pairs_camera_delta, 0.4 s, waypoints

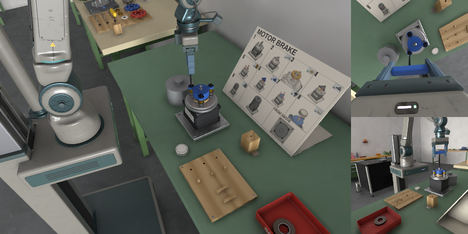R 50 -184 864, 8 71 70, 3 70 -71, 84. Base. Camera 737, -8 -71 -70

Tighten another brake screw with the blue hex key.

position x=+0 y=+0 z=+0 rotation rx=+3.3 ry=+30.4 rz=+30.0 grip=-10 | base forward=+0 left=+0 turn_left=+0.0
